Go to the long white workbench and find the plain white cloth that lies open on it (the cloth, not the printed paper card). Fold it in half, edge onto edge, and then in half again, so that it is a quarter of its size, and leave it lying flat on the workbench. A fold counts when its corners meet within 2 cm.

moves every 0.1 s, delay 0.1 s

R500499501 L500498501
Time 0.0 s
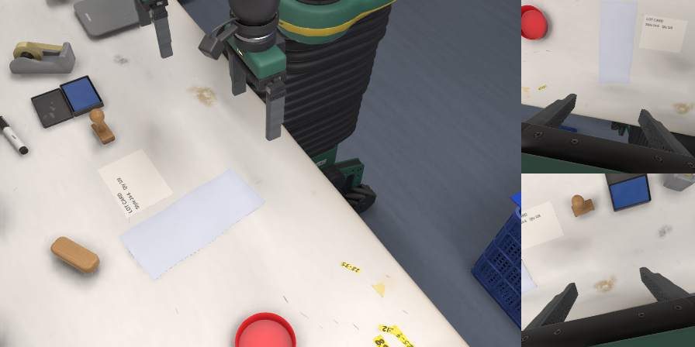C553 R443665464500600500451500587110e454549524 L497653397500600500451500587110e520538457

R500496501 L500496501
R501489501e500491500 L500489501e500491500
R501480502e500482500 L501480502e500482500
R501474502e500477500 L501474502e500477500
R500473502e501477501 L501473502e500478501
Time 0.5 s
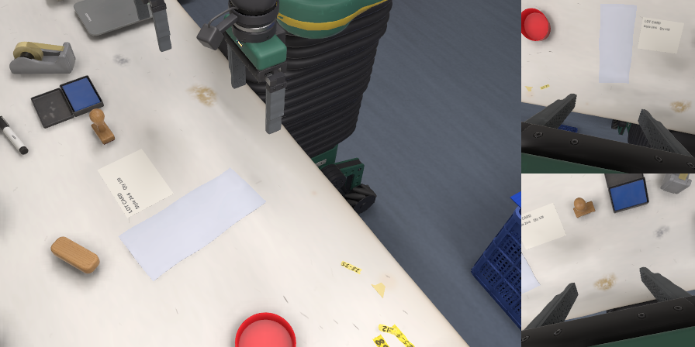C553 R443660464500600500451500587110e455545525 L498647397500600500451500587110e520534457

R500476501e500479500 L500475501e500479500
R500480501e499481498 L500480501e499480498
R500488501e498485496 L500487501e498483495
hold
hold
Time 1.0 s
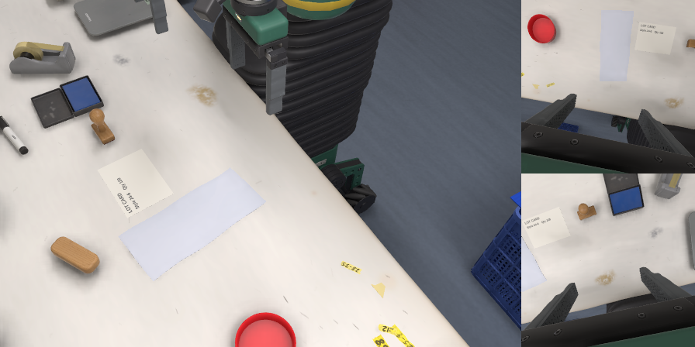C553 R443651464500600500451500587110e454534524 L497638397500600500451500587110e519523456

hold
hold
L501498502
L499499501500501500491
L492505496500506500500
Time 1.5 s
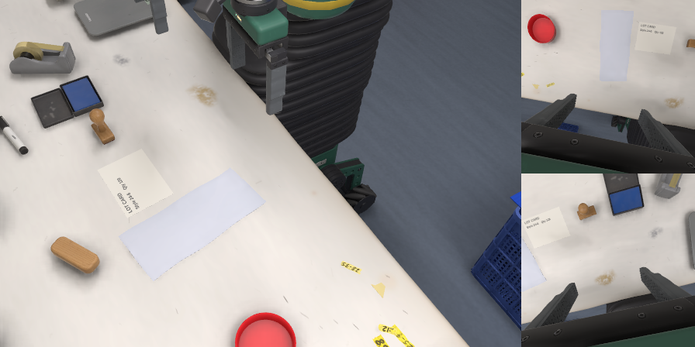C553 R443651464500600500451500587110e454534524 L497638397500600500451500587110e519523457

L483511490500513500480
L474517484500517500500
L468521480499519500484
L465524479499520501500
L466525479499520501484
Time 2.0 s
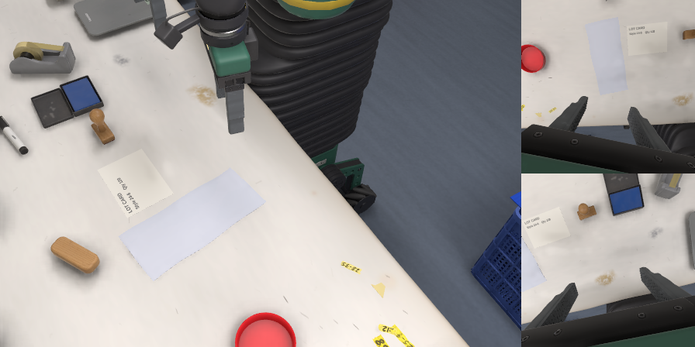C553 R443651463500600500451500587110e454534524 L485647389501600501476500597071e513528445

R501498502 L467525479499519501500
L467526480499519501484
L467528480499520501500
L468529481499520501488
L469530481499520500500
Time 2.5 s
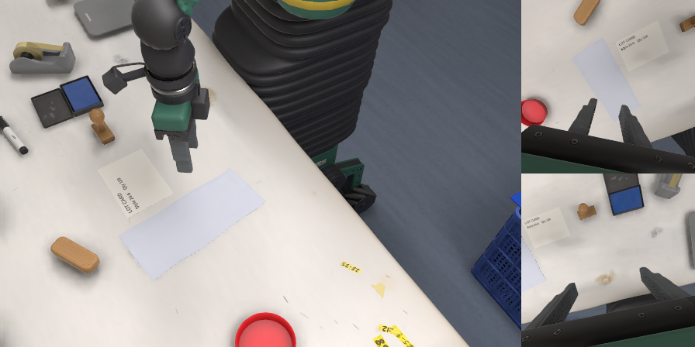C553 R444650464500600500451500587110e455534524 L468662377500600501512499599034e503541428

L470530482499520501500
L472532482499520501500
L473534483498520501500
L474536485498520501500
L477537486499519501500
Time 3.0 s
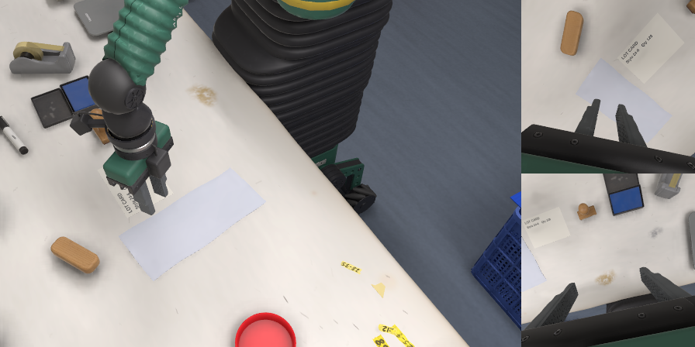C553 R443650464500600500451500587110e455534525 L453680367500600501547499588030e493561416

L481537488499519501500
L485535490498519501500
L490529494498518501500
L494521497499515501500
L497510499499508501500
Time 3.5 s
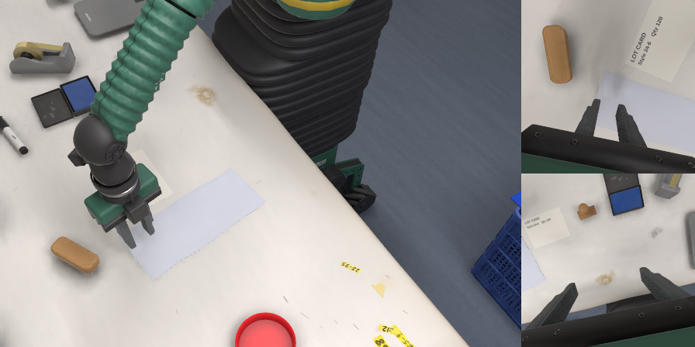C553 R443651463500600500451500587110e455534525 L444699362500600501573499568030e488584410

L499502500499503500500
hold
hold
hold
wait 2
L501496502
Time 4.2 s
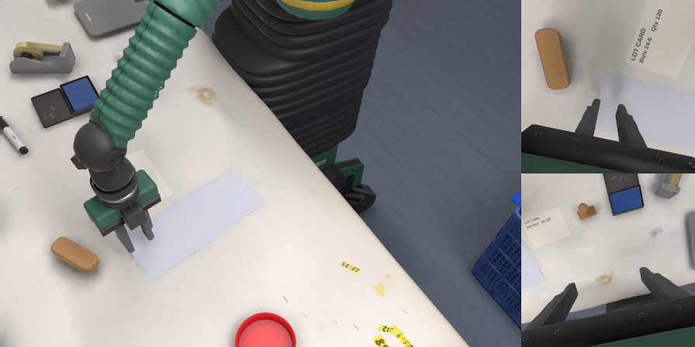C553 R443650464500600500451500587110e455534525 L444701361500600500577500564030e487587409

L501496503
hold
L501498502
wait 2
L501500501
L502507499
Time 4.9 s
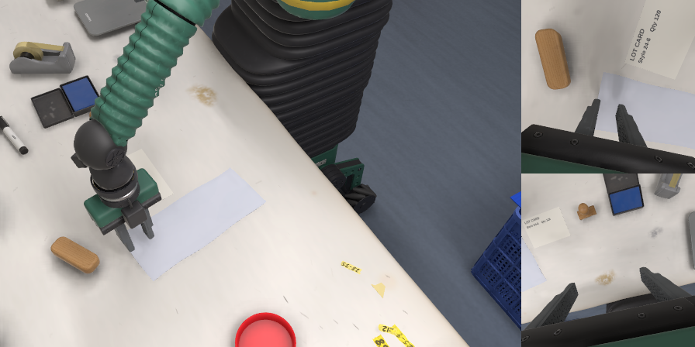C553 R443650464500600500451500587110e455534525 L444700362500600500577500564030e487586409

L503513497500501501500
L502515496
L502514498
L501511500
L501507501499500500500
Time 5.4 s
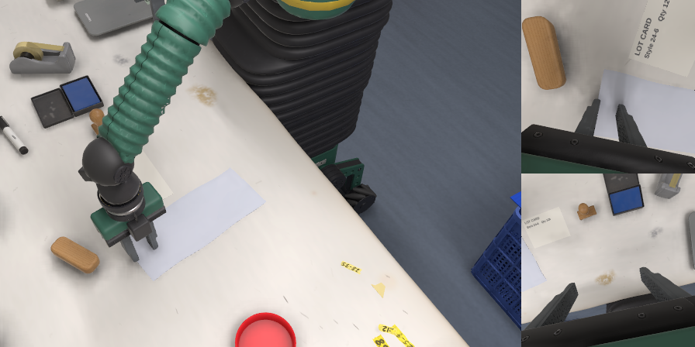C553 R444651463500600500451500587110e455534525 L445708360499600501577500564030e487593408

L501505502
L501504502
hold
hold
L501503502500500500493
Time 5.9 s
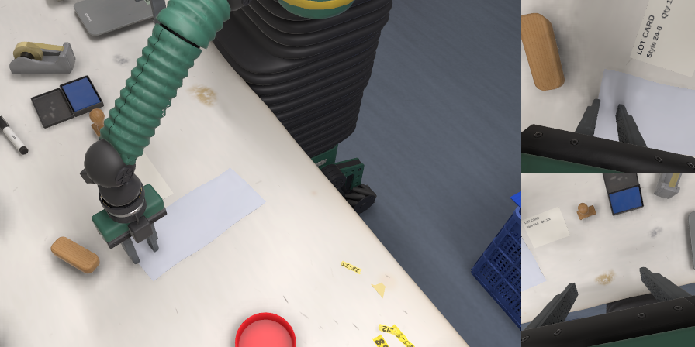C553 R444650464500600500451500587110e455534524 L445709360499600500577501564030e487595408

L502503502500500500490
L502502502500500500494
L502502503500500500490
hold
L502502503501500500497
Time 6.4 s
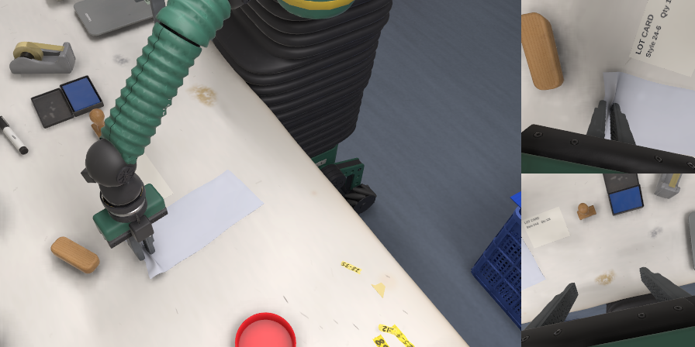C553 R444650464500600500451500587110e455534524 L445709360499600499577501564010e487594408

hold
L502502503500500499495
hold
L501501502500500500500
hold
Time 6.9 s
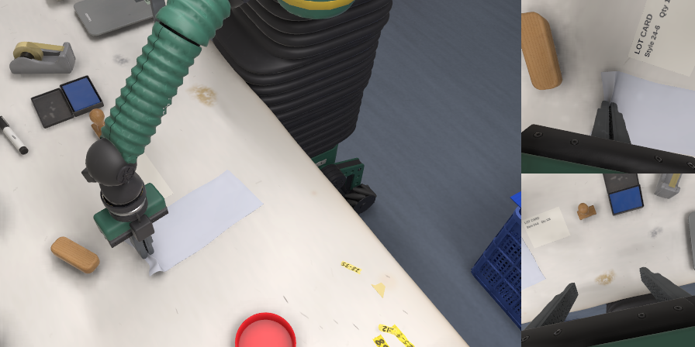C553 R444650464500600500451500587110e455534524 L445709360500600499577501564002e487594408

L501499502
L501495502
L502490503
L504483504499500501500
L507478506497500503500
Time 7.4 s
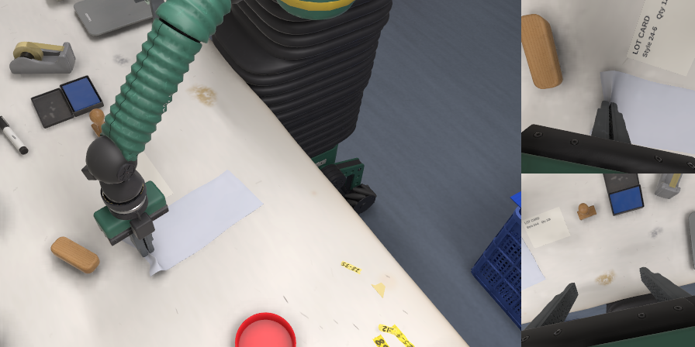C553 R443651463500600500451500587110e455534525 L446707361499600499577501564002e488592408

L512475511496500506500
L517474515494500508500
L522476519494500508500
L526479522494500508500
L529484524494500508500
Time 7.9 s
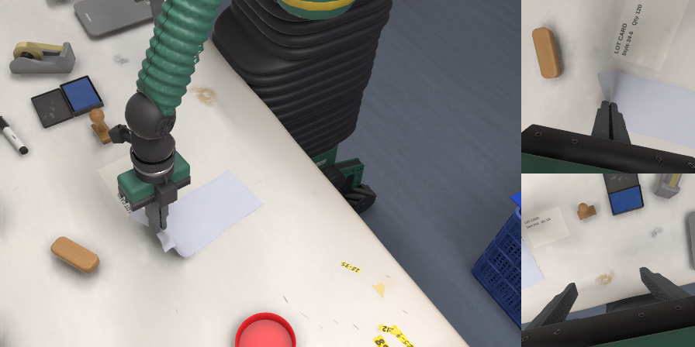C553 R444650464500600500451500587110e455534525 L454695367487599489576517563002e495569410

L531487526494500508500
L528492525495500508500
L523495520496500506500
L514498512497500503500
hold
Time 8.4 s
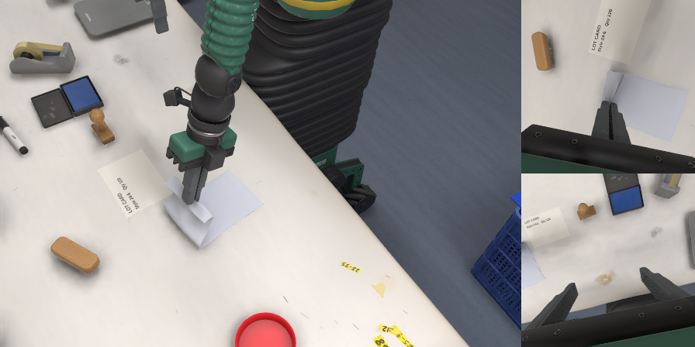C553 R444650464500600500451500587110e455534525 L468691379475594479573533560002e505554415

L500499502
hold
hold
L502498502500500501500
L510499508498500503500
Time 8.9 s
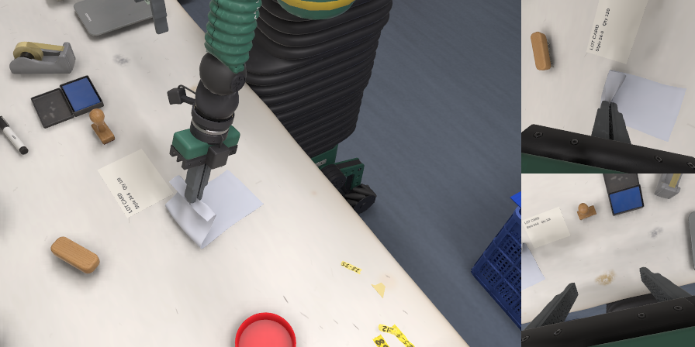C553 R443650464500600500451500587110e455534524 L468691379474594479573533560002e505553415

L518500514496500505500
L523503519494500507500
L525508521494500508500
L524512520494500508500e513519484
L521515517493499509500e515526479
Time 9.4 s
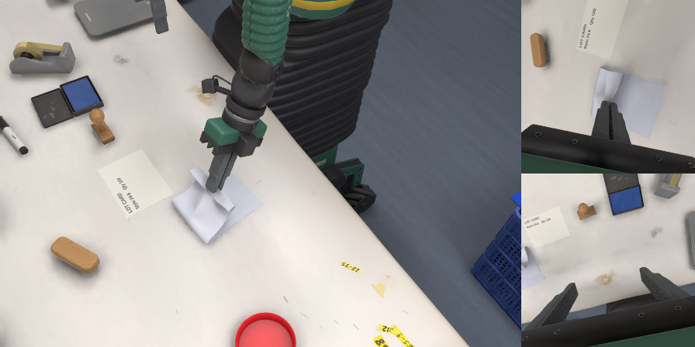C553 R444650464500600500451500587110e455534524 L478694387465589471569546557002e509554414

L516517514494499508500e512532478
L511517510494500507500e510533480
L507515507
L504512505
L502507503
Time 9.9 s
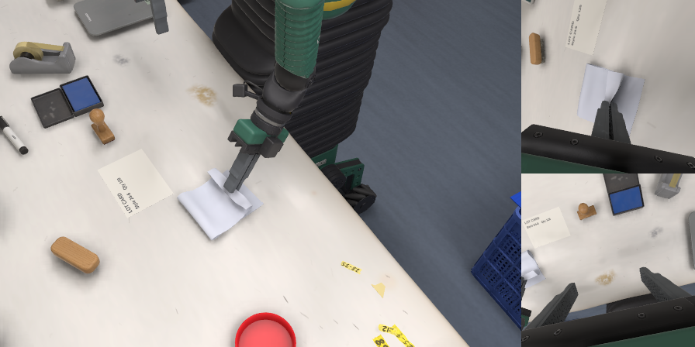C553 R444650463500600500451500587110e455534525 L485703392456582463563557553002e515569404

L501504502500500500522
L500501501
hold
hold
L501498501
L503494503
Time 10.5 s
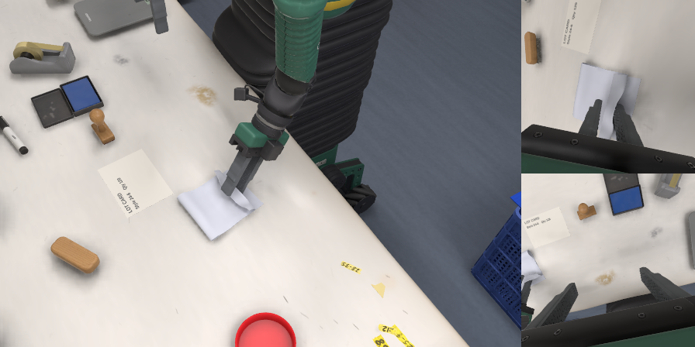C553 R444650464500600500451500587110e455534525 L485705393456582463563557553024e514572403

L506489506
L509484508502500497500
L509481509505500494500
L502480503507500492500
L493481495508500490503
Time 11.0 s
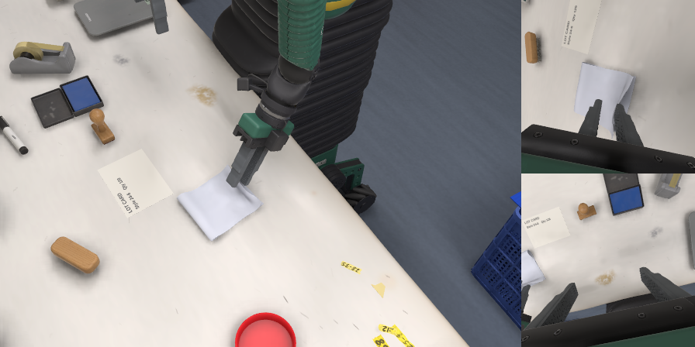C553 R444650463500600500451500587110e455534525 L488699395459585466565553554024e514564406

L483487487509500489500
L475493480510500488500
L471498477511500487500
L472502477511500487500
L475506481510500487500
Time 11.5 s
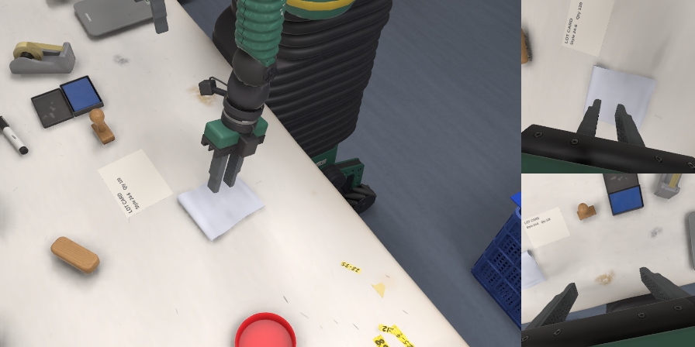C553 R443650464500600500451500587110e455534525 L479695387477596482573529562027e507553415

L479509484510500487500
L485510490509500489500e480526492
L492509494507499491500e483523494
L496504498504500495500
hold
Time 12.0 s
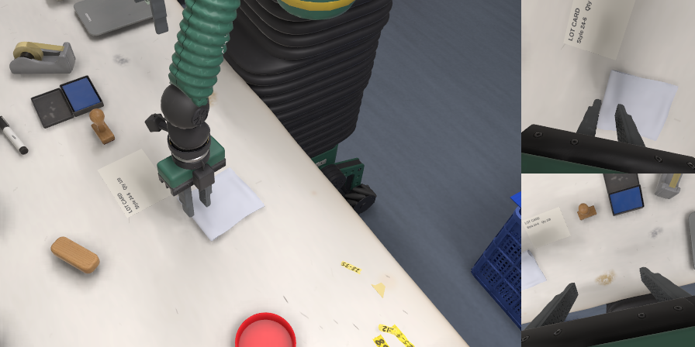C553 R443650463500600500451500587110e455534525 L469700379498600500576502565027e499565411

hold
hold
hold
L501502502499500500500
L502509502499501499500
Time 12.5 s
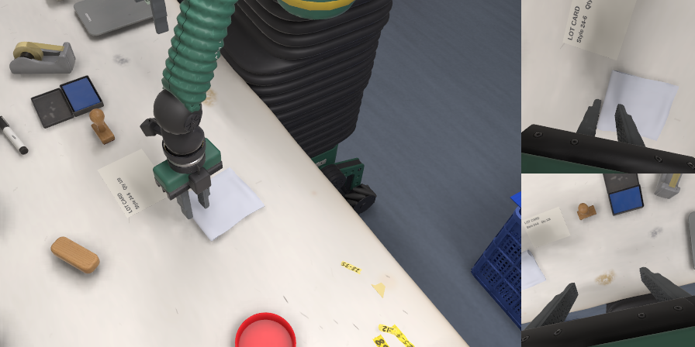C553 R444650464500600500451500587110e455534525 L468700379499600501576500564027e498566410

L502513503499502499500
L501512502
L501510502
L501508501
L501507501
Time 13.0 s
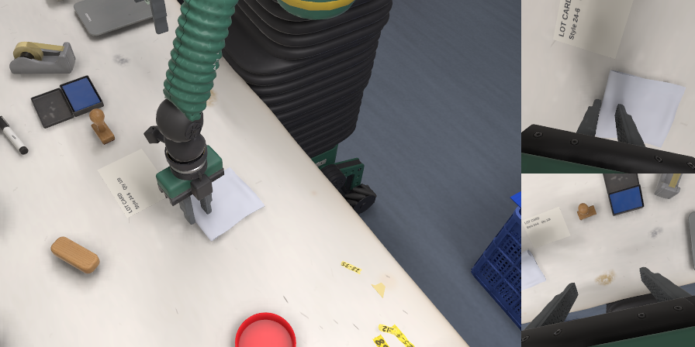C553 R443650464500600500451500587110e455534525 L469707380500600500578500563027e496571409

L500504501
L500502502
hold
hold
hold
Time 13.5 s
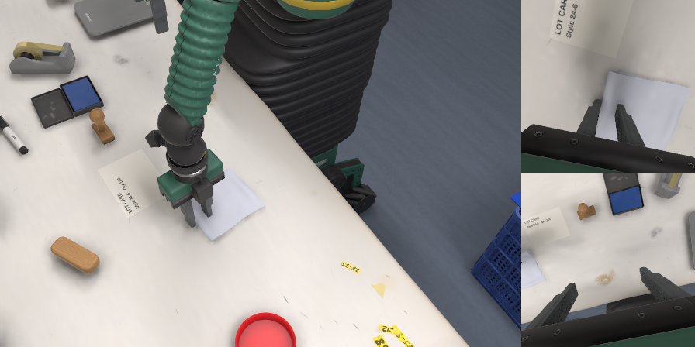C553 R444650464500600500451500587110e455534524 L469709380500600499578500563027e495572409

L501501502500500500495
L502501502500500500490
hold
L501501502500499500492
L502501502
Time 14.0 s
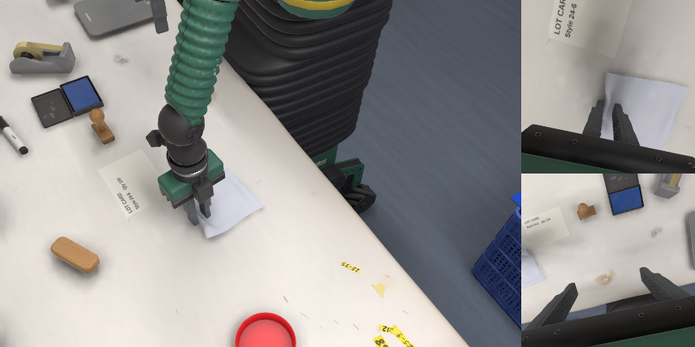C553 R444650464500600500451500587110e455534524 L469709380501600500578500563011e495572409

L502501502500500501497
hold
L501501502500500500500
hold
L501500502
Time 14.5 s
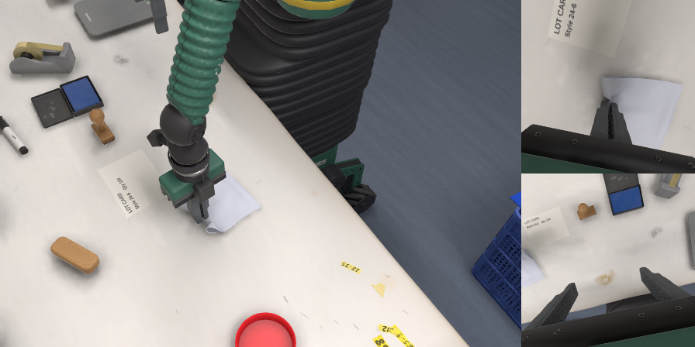C553 R444650464500600500451500587110e455534524 L470709380500600500577500563004e496572409

L501499502
L501498502
L502496502500500500495
L502492503499500501500
L505486505496500504500
L509482508493500508500
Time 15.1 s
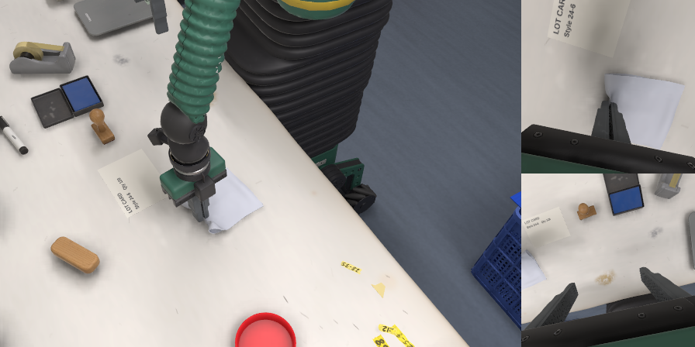C553 R443651463500600500451500587110e455534524 L470708380500600499577501563002e496571409

L514481512492500510500
L517482515491500511500
L519485516491500511500
L518489516492500510500
L512493511495500506500
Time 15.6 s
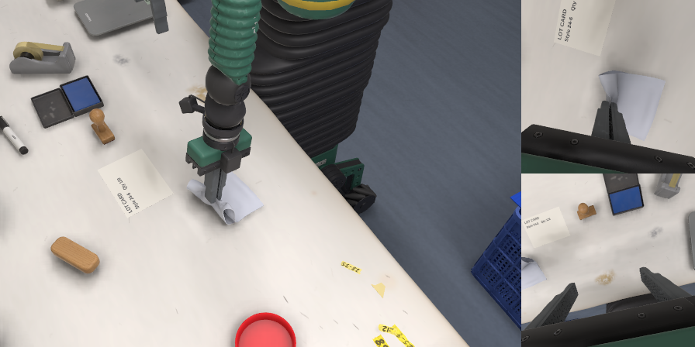C553 R444650464500600500451500587110e455534524 L477699386483597484575523562002e502557414

hold
hold
hold
hold
hold
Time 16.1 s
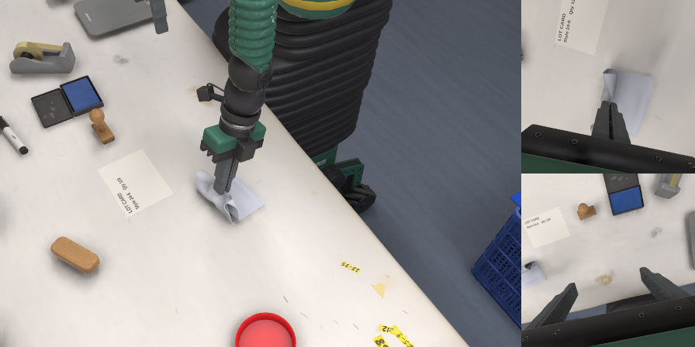C553 R444650464500600500451500587110e455534524 L480698389478595480574530560002e503556415

hold
L500499501
hold
L500499501
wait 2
L509497509497500505500
L517497516494500509500
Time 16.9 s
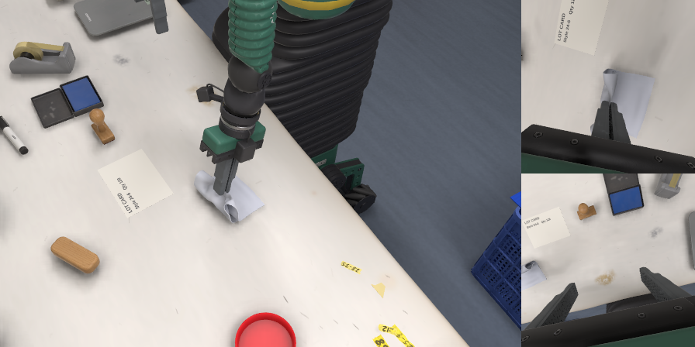C553 R443650464500600500451500587110e455534524 L480698389478595480574530560002e503556414

L520499518491500511500
L519503517491500511500e516522482
L515507514491500511500
L511508510492500510500
L507508507494500507500
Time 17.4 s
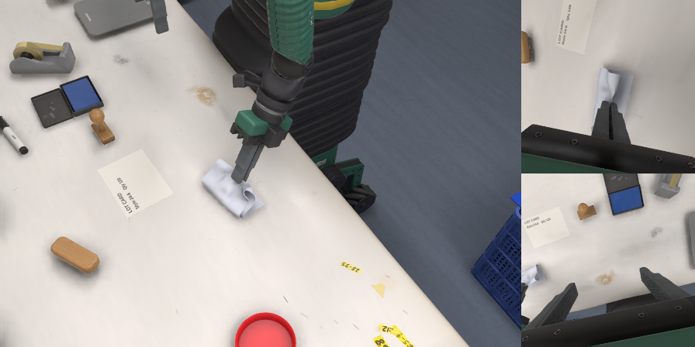C553 R444650464500600500451500587110e455534525 L489700397462586467567550555002e510564408

L504507505497500504500
L502505503
L501503502499500500522
hold
hold
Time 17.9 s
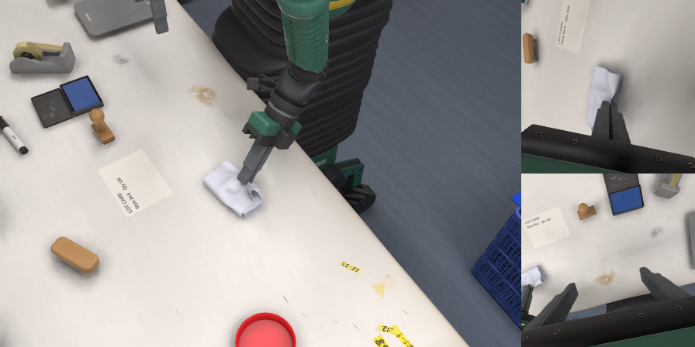C553 R444650464500600500451500587110e455534525 L491704399456582462563558552004e513573403

hold
L501498501
L503494503
L506489506501500500500
L509484509503500497500
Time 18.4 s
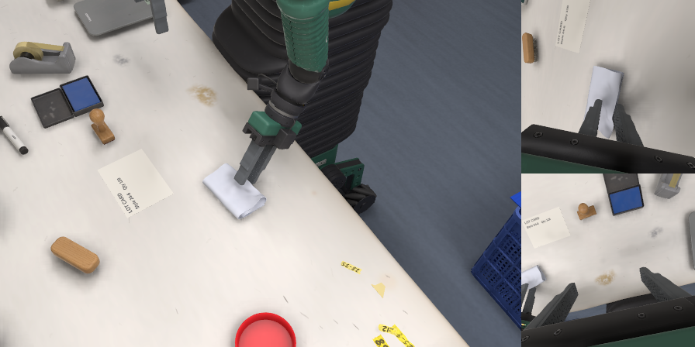C553 R443651464500600500451500587110e455534525 L492703399456582462563558552024e513573403

L510482509505499495507
L507485507507490496500
L504491503509479498517
L502494500511473499500e496481512
L500494498512470499511e496480513
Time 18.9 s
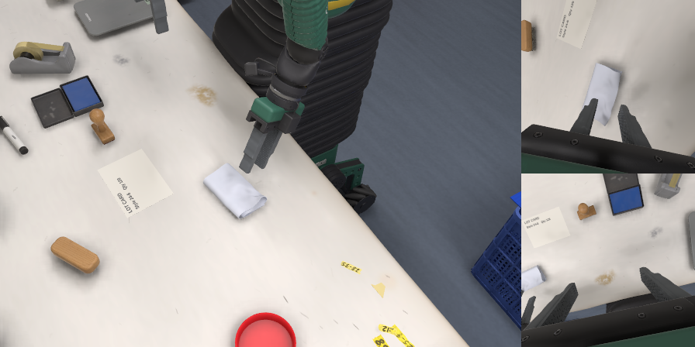C553 R444650464500600500451500587110e455534525 L495697402466587466557549566041e512561409

L499495498513468499500e492482514
L497498498513468498511e489486513
L496500497512468498500
L496500497512468499511
L496500498512468499500
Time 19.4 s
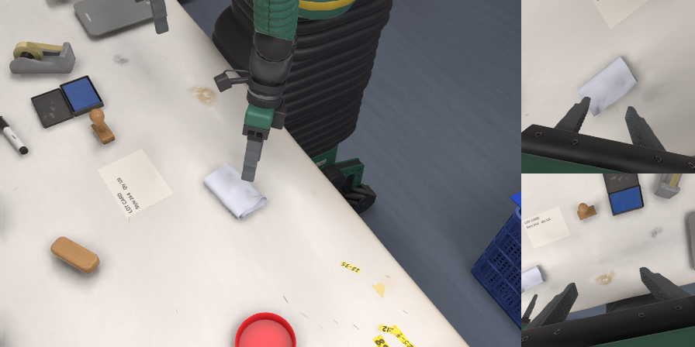C553 R444651464500600500451500587110e455534524 L494696400486595473509529595063e508553415

L496501498513468499511
L495502498513469499500
L495502499512469498500
L496500499510472498500
L496499500509478499500
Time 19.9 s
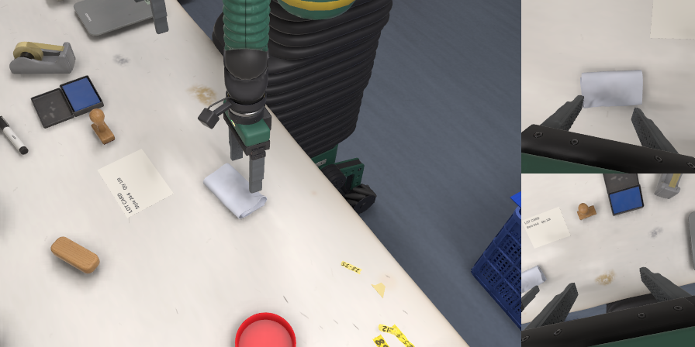C553 R444650464500600500451500587110e455534525 L492698399499600491453507588086e498553419

L498499501505487500500
hold
L502499501
hold
hold
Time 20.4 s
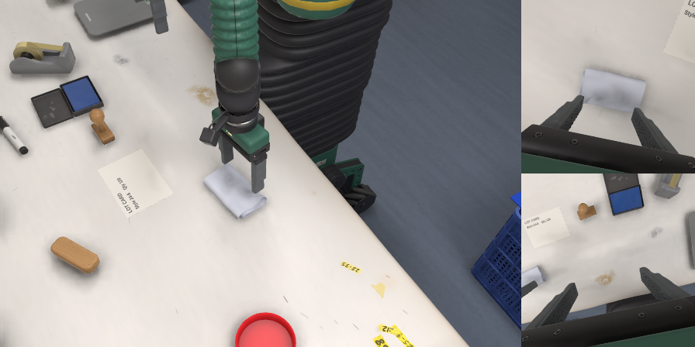C553 R444650464500600500451500587110e455534525 L491698398500600499435501576086e494554421

L500507501501501500500
L501515501
L501517501
L500515501
L500512501
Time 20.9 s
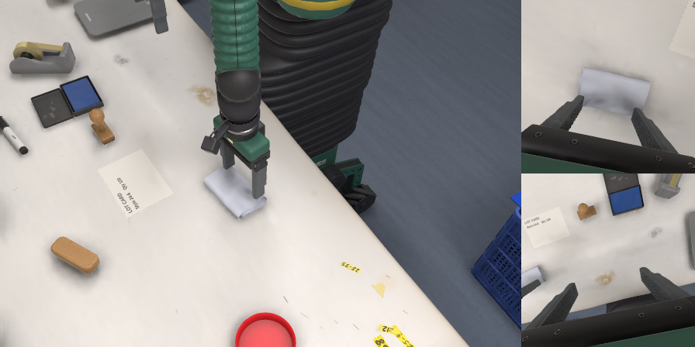C553 R443650464500600500451500587110e455534525 L491703398500600501436500577086e494559417

L500508502
L500505502
L501503501
L501501501
hold
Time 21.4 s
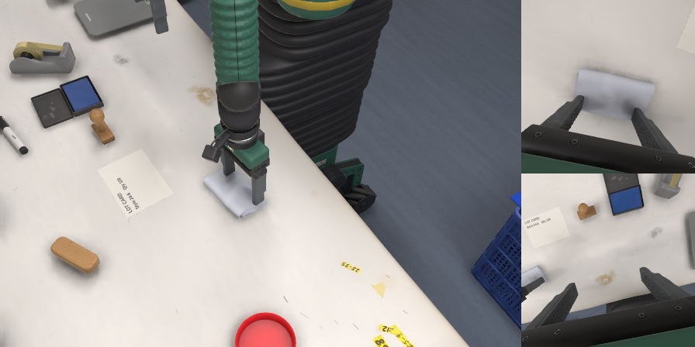C553 R443650464500600500451500587110e455534525 L491708398500600500436500577086e494563414

hold
L500495501
L500487501
L501477501
L501468502500500500517
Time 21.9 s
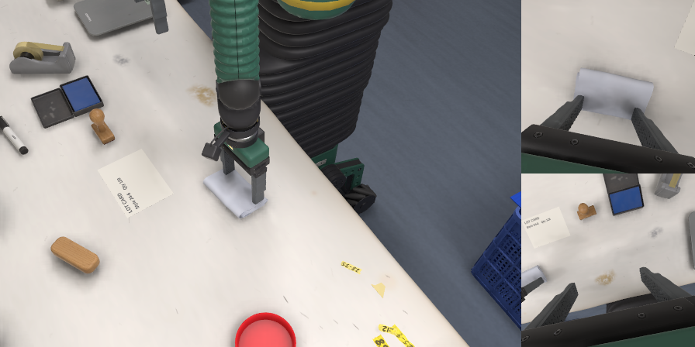C553 R443651463500600500451500587110e455534524 L491706398500600500436500577086e494561415

L502457503
L505449505500500500522
L509447508
L512450511e507465539
L512461511e506475531
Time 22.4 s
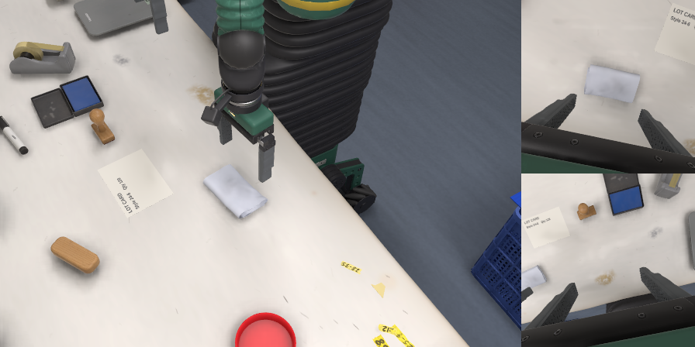C553 R443651464500600500451500587110e455534524 L493684400499600500436500577110e497543430

L509475510
L506488506
hold
hold
hold
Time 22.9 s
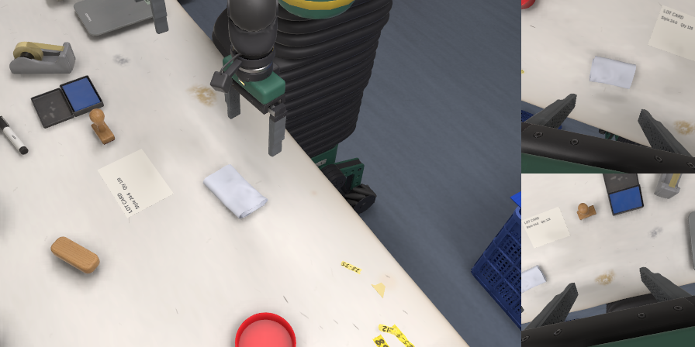C553 R443650464500600500451500587110e455534524 L496672403500600500436500577110e500535440

hold
hold
hold
L500498501
hold
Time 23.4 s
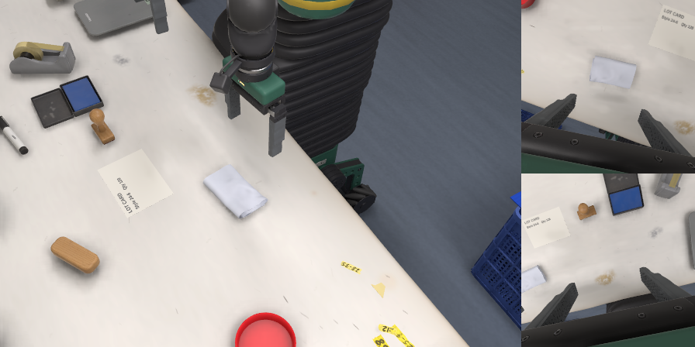C553 R444650464500600500451500587110e455534524 L497673403500600500436500577110e499535440

hold
hold
hold
hold
hold
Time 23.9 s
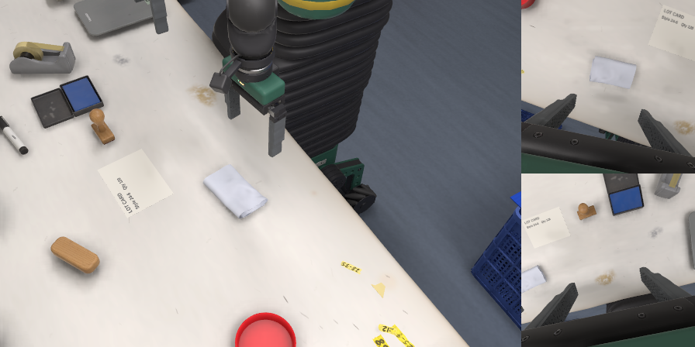C553 R443650464500600500451500587110e455534524 L496673403500600500436500577110e499535440

done
